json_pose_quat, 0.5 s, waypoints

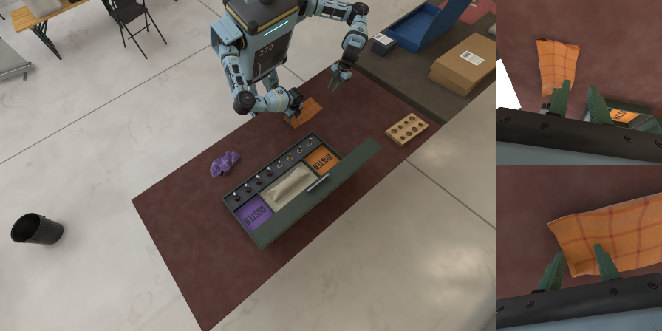R 390 -84 824, 0 2 -100, 0 100 2, 46. L 452 151 974, 0 -34 -94, 100 0 0, 28. Base. Camera 1022 -785 2036, -41 21 -89, 60 79 -9
{"right": {"position": [0.390, -0.084, 0.824], "rotation": [0.000, -0.001, -1.000, -0.012], "gripper": 0.046}, "left": {"position": [0.452, 0.151, 0.974], "rotation": [0.121, 0.698, 0.695, -0.123], "gripper": 0.028}, "base": [0.000, 0.000, 0.000]}

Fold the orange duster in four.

{"right": {"position": [0.390, -0.084, 0.811]}}
